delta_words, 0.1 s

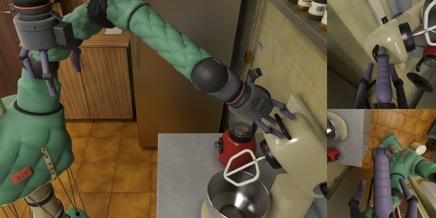R -241 320 507, 0 100 0, -70 0 -71, 102. L 299 454 515, 81 59 0, -59 81 0, 49. Camera 949, 0 62 79, 100 0 0

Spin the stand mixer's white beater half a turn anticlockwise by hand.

R right 0
